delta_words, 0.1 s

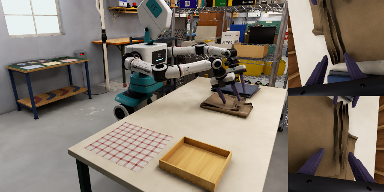R 510 442 1132, 49 87 7, 75 -38 -55, 75. L 618 441 1272, 20 91 -36, -75 37 54, 49. Base. Camera 499, -1 34 94, 100 2 0

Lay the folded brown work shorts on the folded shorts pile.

R right 9 up 8 near 8 tipaway 0 open 1 L right 10 up 8 near 8 tipaway 0 open 26 B500500500
